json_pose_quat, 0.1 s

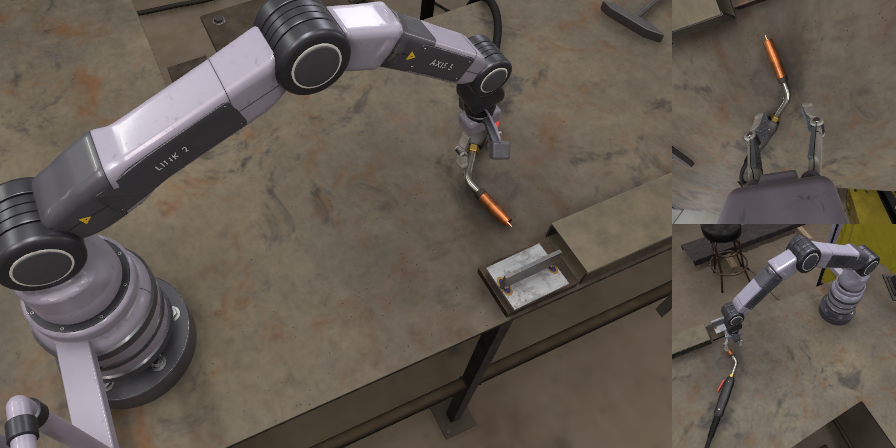R 610 21 133, 16 0 -99, -99 -6 -16, 44. Camera 185 -458 919, 18 49 -85, 91 -40 -4
{"arm": {"position": [0.610, 0.021, 0.133], "rotation": [0.056, -0.727, 0.682, -0.056], "gripper": 0.044}}

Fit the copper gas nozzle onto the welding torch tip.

{"done": true}
